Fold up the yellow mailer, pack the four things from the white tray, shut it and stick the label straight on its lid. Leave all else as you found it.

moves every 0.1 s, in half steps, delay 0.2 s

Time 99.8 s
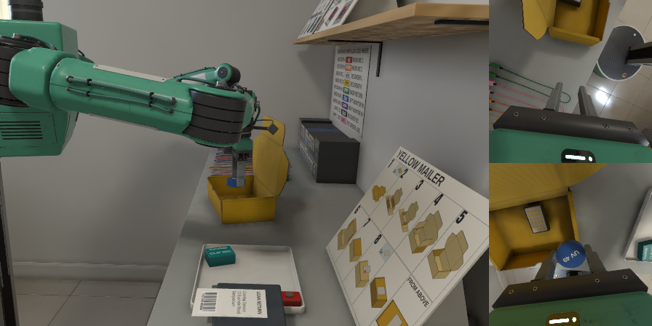C515 R500588525499600500525500403052e490528429 L488572606498596473404491475030e405542654

R463510618e500506620
R469544593
R478580563
R488598529
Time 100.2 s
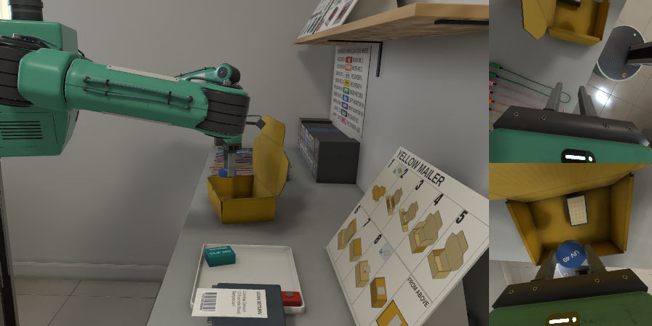C515 R493590550499600500525500403052e491529454 L488572606498596473404491475030e405542654

R497596507
R501578494
R501554494
R501526497
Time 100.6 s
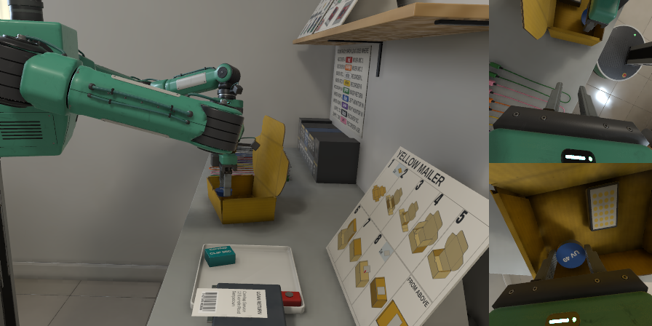C515 R491609556499600500525500403052e488539464 L488572606498596473404491475030e405542654

hold
hold
hold
R499502498500500500514
R499494498500500500513
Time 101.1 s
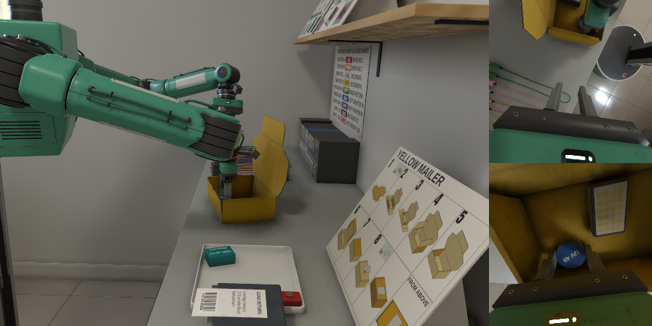C515 R491614556499600500525500403052e487543464 L488572606498596473404491475030e405542654

R499464498e507476500
R499426498
R500396493
R501388478
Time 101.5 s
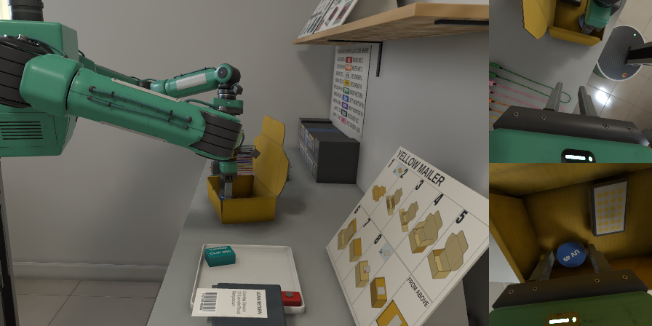C515 R491612556499600500525500403065e488541464 L488573607498596473404491475030e405542654

R503418434500498500500e515456434
R503460389500496500500
R502486364500496500500
R500496361500496500500
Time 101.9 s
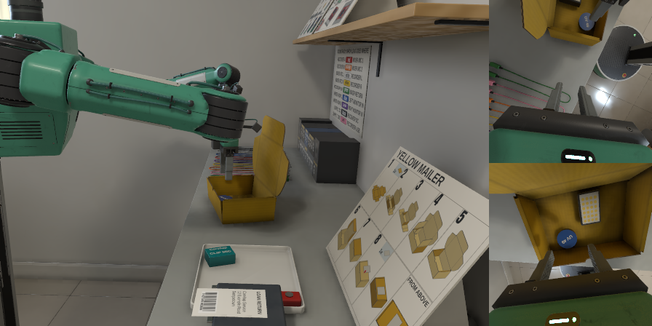C515 R492591551500600500525500403065e491531457 L488572607498596472404491475030e405542654

R497500360e482492370
R497504360498498501500e473488371
R499506356498496501500
R502510352498496501500
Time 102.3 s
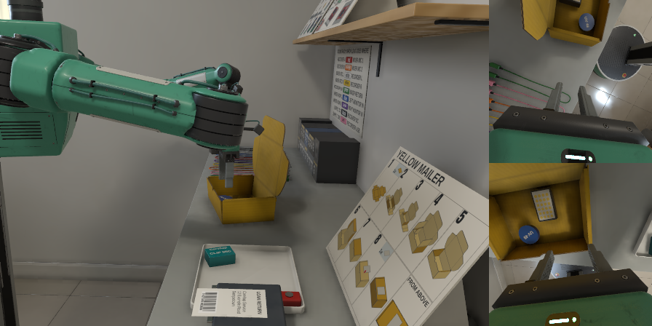C515 R492590523501600501528501404065e489529429 L488572606498596473404491475030e405542654

R503510354498496501500
R502508361
R503508366500496500500e427480388
R502510371
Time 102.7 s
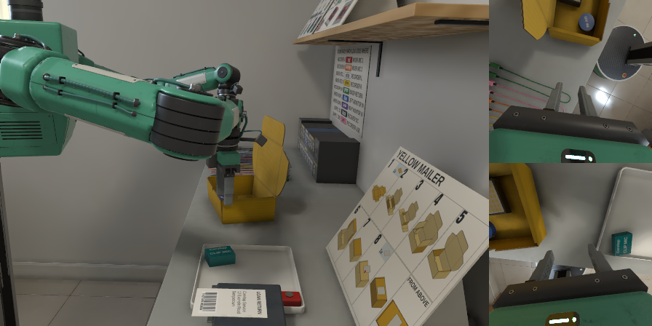C515 R493591493500600501531500405065e479527401 L488572606498596473404491475030e405542654

R499512390498498501500
R495514413498498501500
R495508451
hold
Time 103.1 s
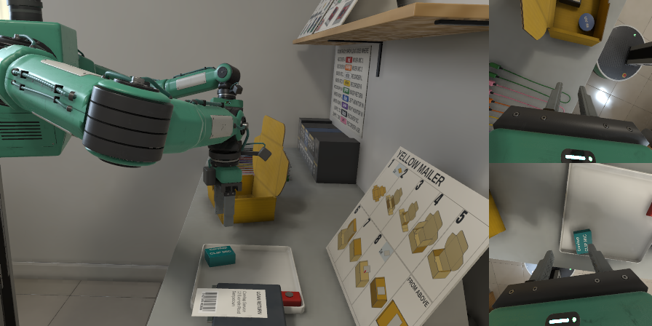C515 R494594464500600501533501406065e460523376 L488572606498596473404491475030e405542654

hold
hold
R498526497
R497554495
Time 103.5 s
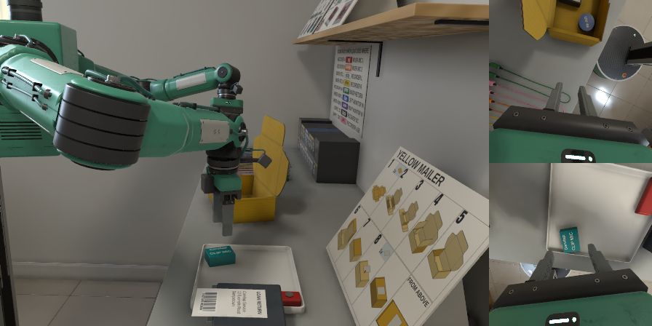C515 R493595460500600500533500406065e459523375 L488572606498596473404491475030e405542654

R496570498
R497566499
R496556500e509514511
R496542500e508510509
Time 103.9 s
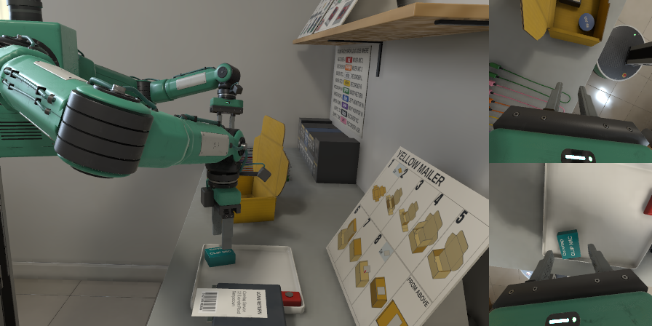C515 R493604459500600500533500406065e459527376 L488572606498596473404491475030e405542654

R497520499
R497506499
hold
R500498500500500500460
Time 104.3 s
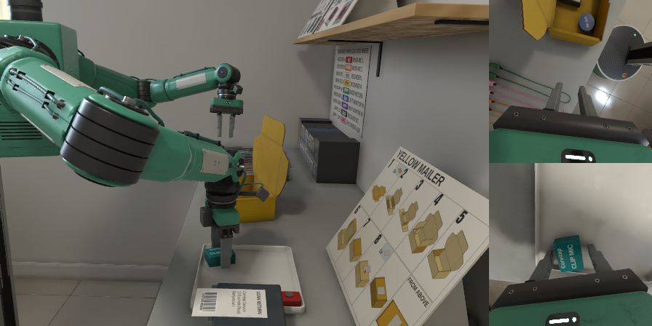C515 R493614459500600500533500406065e460529377 L488572606498596473404491475030e405542654

R499498498500500500460
R497498499500500500460
R497498499500502500460
R498496501500500500490
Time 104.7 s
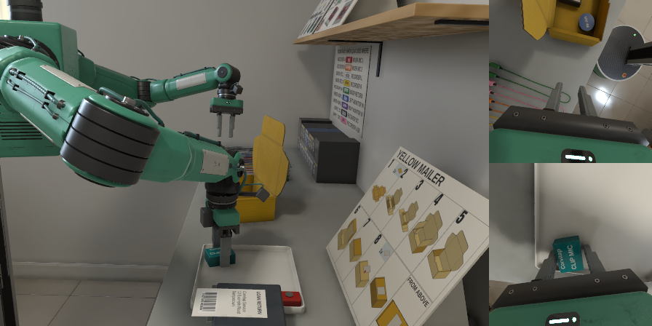C515 R493614459500600500533500406043e460529377 L488572606498596473404491475030e405542654

R498484501500500500490
R498468501500500500490
R497450507
R496440512
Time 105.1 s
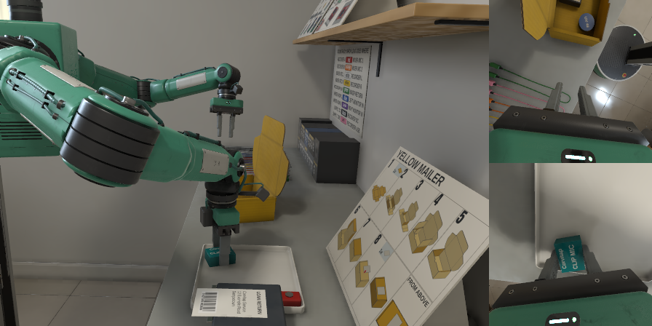C515 R493613459499600500533500406043e460529377 L488572606498596473404491475030e405542654

R497444518
R501454523
R499474517
hold
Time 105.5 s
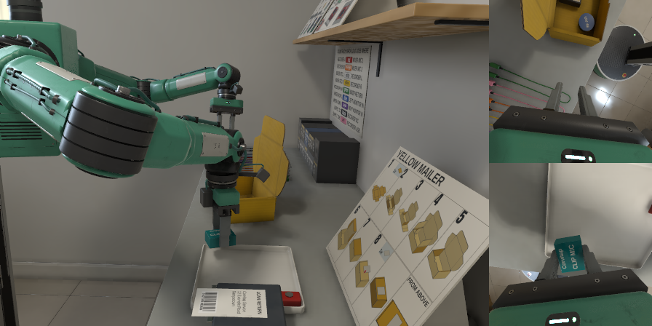C515 R493601462500600500533500406043e461526377 L488572606498596473404491475030e405542654

hold
hold
hold
R503482531
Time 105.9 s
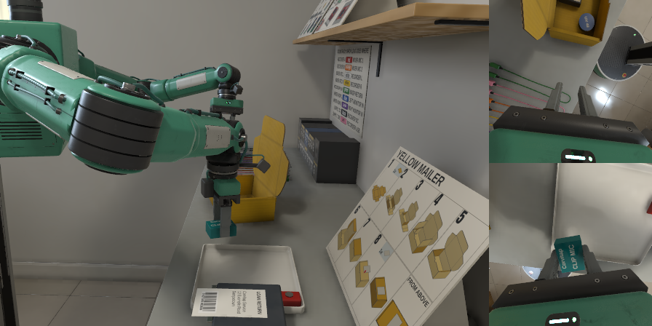C515 R493599464499600500533500406043e462526378 L488572606498596473404491475030e405542654

R507468567499502498500
R511462600e570498577
R515462618500502500500e577498600
R517462629500504500500e577496610
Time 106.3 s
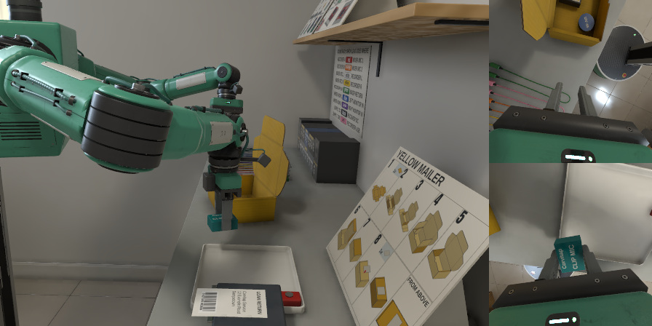C515 R494596470500600500532500405043e466526383 L488572606498596473404491475030e405542654

R517466629
R513478629502502499500
R511488630502502499500
R512500632502504499500
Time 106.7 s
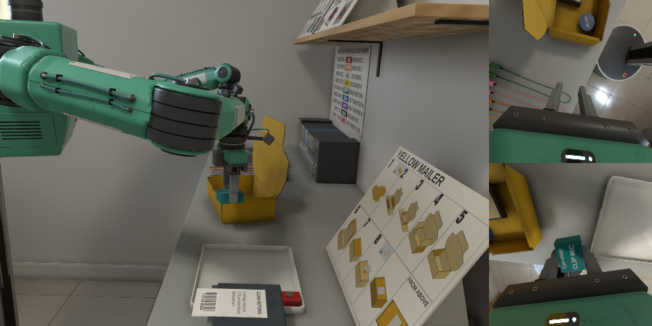C515 R497589496500600499530500405043e482525405 L488572606498596473404491475030e405542654

R516504634e531508632
R520504636502504499500e523504637
R520500636e513500641
R517500636502502499500
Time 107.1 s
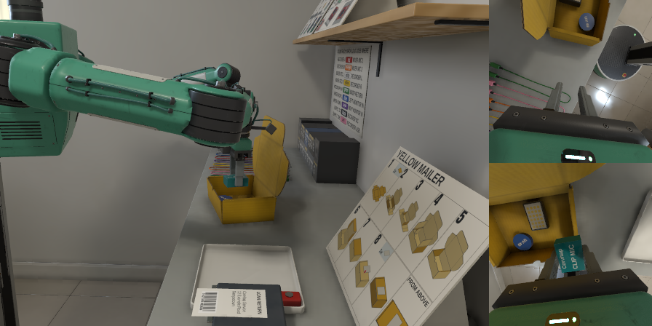C515 R500588524499600500528500404043e490527432 L488572606498596473404491475030e405542654

R516506630501502497500
R513538603501502497500
R511570571502502499500
R509592532
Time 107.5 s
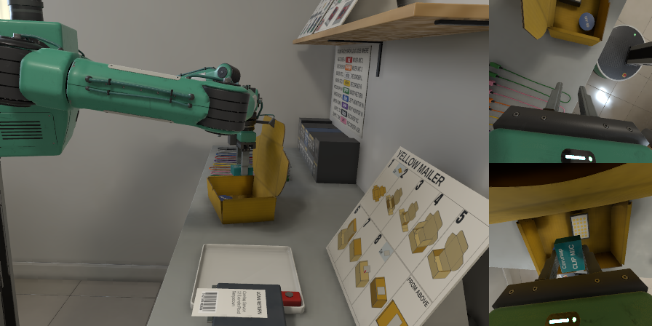C515 R504589553499600499526500403043e491528461 L488572606498596473404491475030e405542654

R506596506e484546524
R503582493
R503558493
R500530496
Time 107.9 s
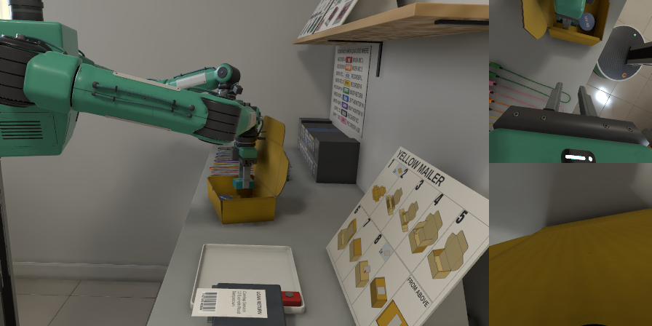C515 R506606564499600500525500403043e487537473 L488572606498596473404491475030e405542654

hold
hold
hold
hold
